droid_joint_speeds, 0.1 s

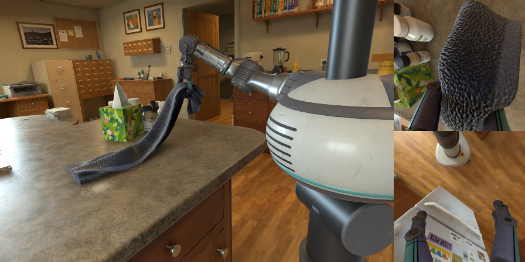R joints 150 -8 56 82 -22 -75 -30, 270 55 1098, 0 0 -100, 0 100 0, 83, tips 0 -50 96, 8 49 97, -8 49 97. L joints 61 96 -93 69 111 -108 -24, -225 545 1084, -17 25 -95, 66 -69 -29, 3, tips 0 11 95, 8 -4 98, -8 -4 98. Torso joints 329. Camera -282 -329 1197, 11 95 -28, 99 -13 -5

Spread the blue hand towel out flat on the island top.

[-0.01, 0.00, 0.00, -0.01, 0.00, 0.00, 0.00, 0.00, 0.000, 0.000, 0.000, 0.000, 0.000, 0.000, 0.000, 0.000, 0.000, -0.04, 0.47, 0.11, -1.39, 0.32, 0.79, 0.98, 1.00, 0.000, 0.000, 0.000, 0.000, 0.000, 0.000, 0.000, 0.000, 0.000, 0.000]
